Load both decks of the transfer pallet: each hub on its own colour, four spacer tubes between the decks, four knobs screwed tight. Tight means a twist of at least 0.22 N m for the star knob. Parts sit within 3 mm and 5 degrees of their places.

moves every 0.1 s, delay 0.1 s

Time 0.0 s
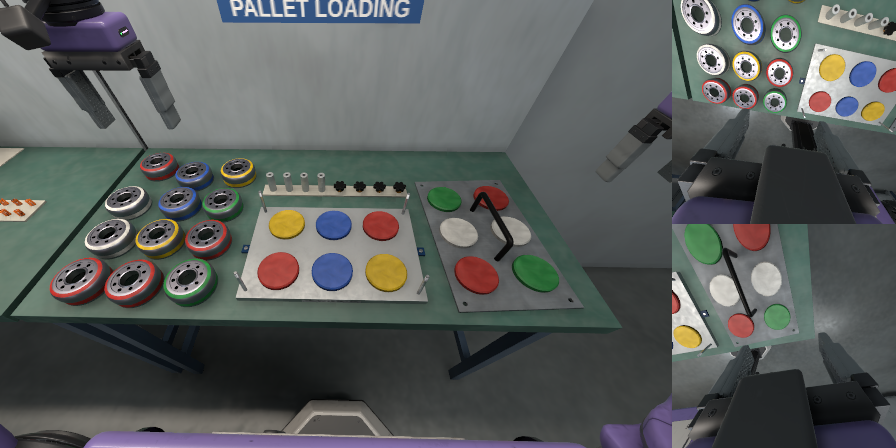C551 R625571334500600499600500498094e567513272 L423553344500600500600500500094e403517264 E501550

hold
R500497500 L500497500
R500492500e500492500 L500492500e500492500
R500483500e500483500 L500483500e500483500
R500474500e500475500 L500474500e501475500
R500466499e501472499 L500466499e503471500
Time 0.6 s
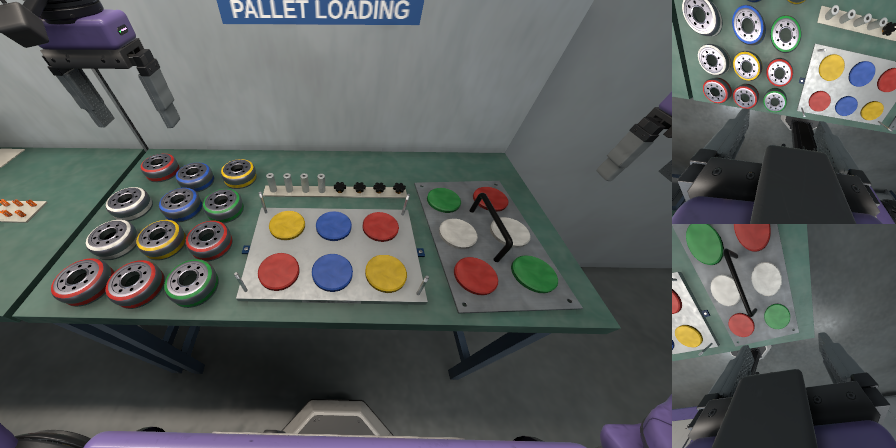C551 R625571334500600500600500498094e567513272 L423553344500600500600500500094e403517264 E501550

R500467499e501472499 L500467499e502471500
R500470500e500472499 L500470500e501472500
R500473500e500472500 L500473500e500472500
R500472501e500472500 L500473500e500472500
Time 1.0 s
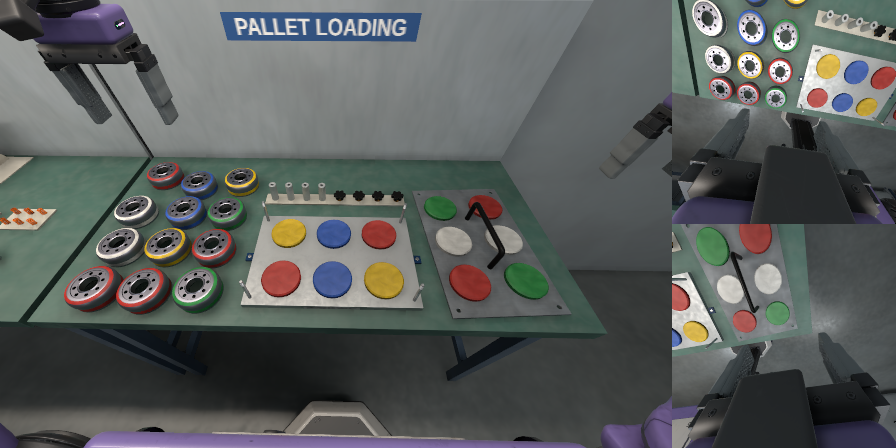C551 R625569334500600500600500498094e567513272 L423551344500600500600500499094e403517264 E501550

R500473500e500472500 L500473500e500472500
R500474500e500472500 L500473500e499473500
R500478499e499473501 L500478500e497474500
R500486500e499480501 L500486500e497481500
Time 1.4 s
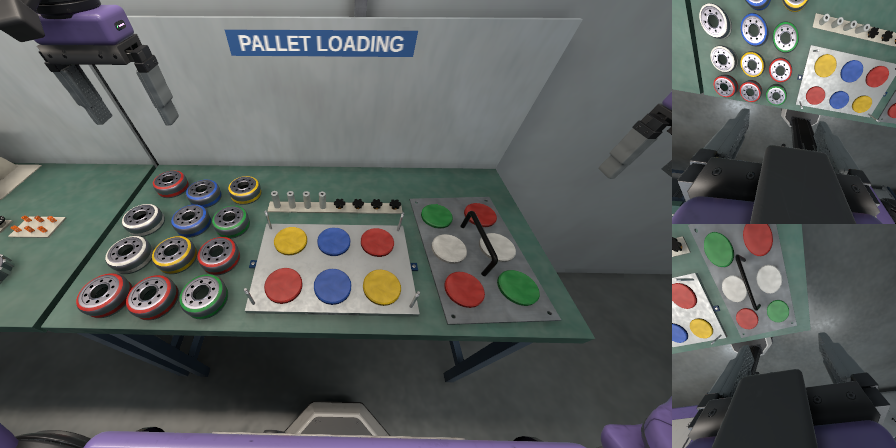C551 R625570334500600500600500498094e567513272 L423552344500600500600500499094e403517264 E501550

hold
hold
L500499500
R500499500
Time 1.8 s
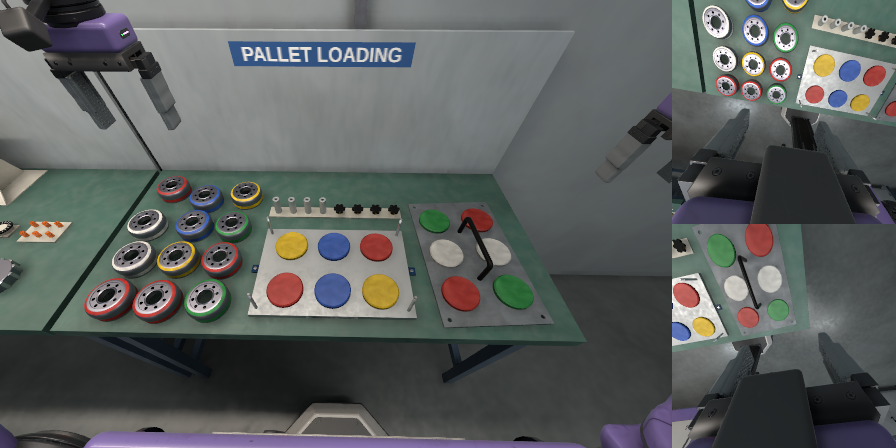C551 R625572334500600500600500498094e567513272 L423554344500600500600500500094e403517264 E501550

hold
hold
B503500502
B512500508
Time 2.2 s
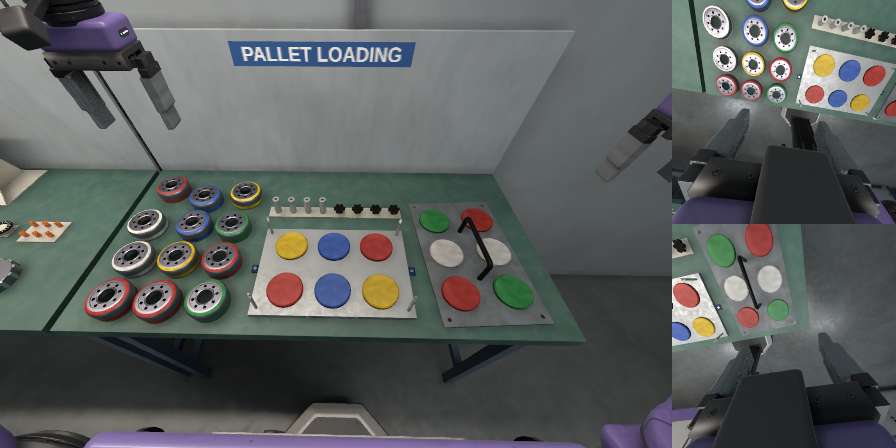C551 R625571334500600500600500498094e567513272 L423553344500600500600500500094e403517264 E501550

B523500515
B526500517
B518500512
hold
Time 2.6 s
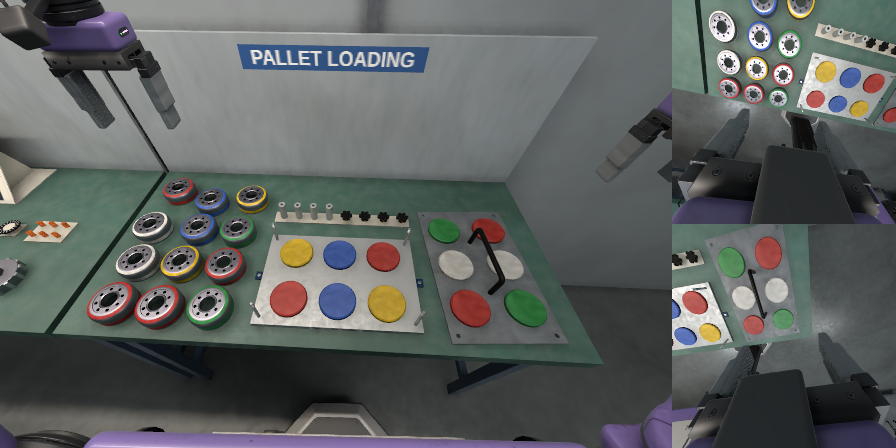C551 R625572334500600499600500498094e567513270 L423553344500600500600500500094e403517263 E501550

hold
hold
hold
hold
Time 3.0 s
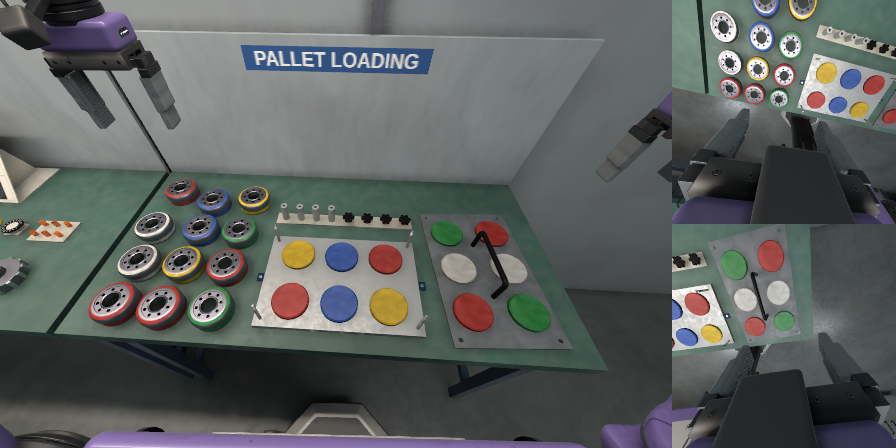C550 R625571335500600500600500498094e567513274 L423553344500600501600500499094e403517266 E501550

hold
hold
hold
hold
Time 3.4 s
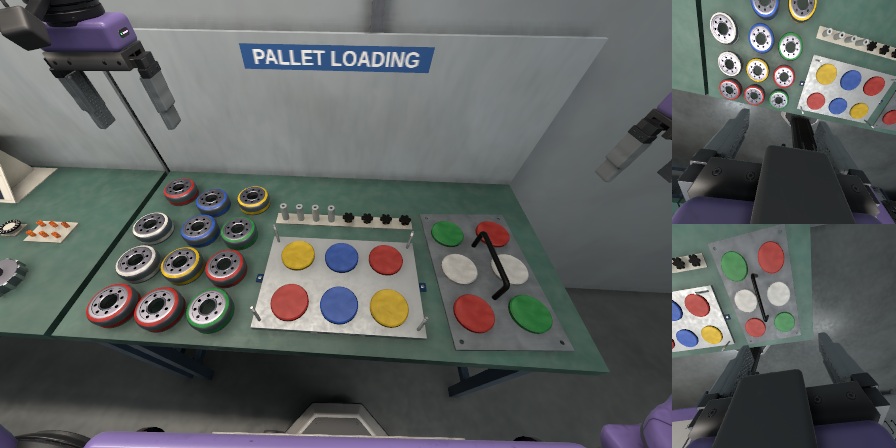C551 R625572334500600499600500498094e567513271 L423554344500600500600500500094e403517263 E501550

hold
hold
hold
E500503
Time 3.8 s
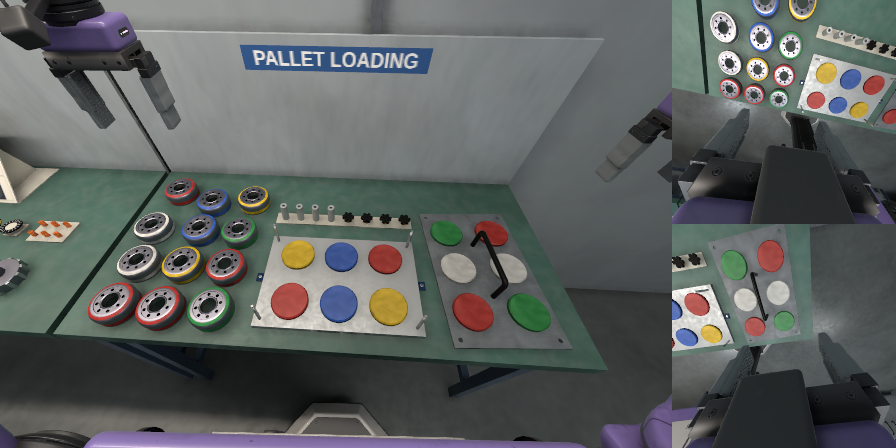C551 R625571334500600500600500498094e567513272 L423553344500600500600500499094e403517264 E501550

E498515
E496528
E495531
hold
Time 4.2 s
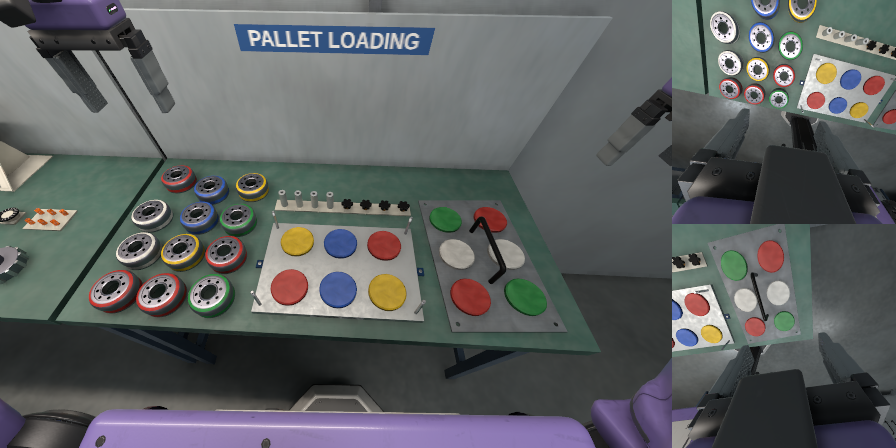C554 R624570336500600500600500499094e567511274 L422552344500600500600500500094e402516264 E501554

hold
hold
hold
hold
